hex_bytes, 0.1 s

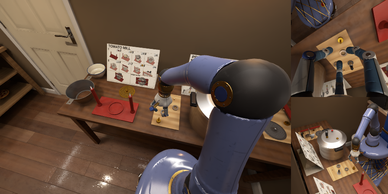R 92 592 379, 0 100 -1, -30 1 96, 41, tips 0 -28 147, 25 14 146, -25 14 146. Base. Camera 734, 0 78 63, 100 0 0

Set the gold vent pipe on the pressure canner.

80C8118B48038047F8B58800800800800800800800800800800800800
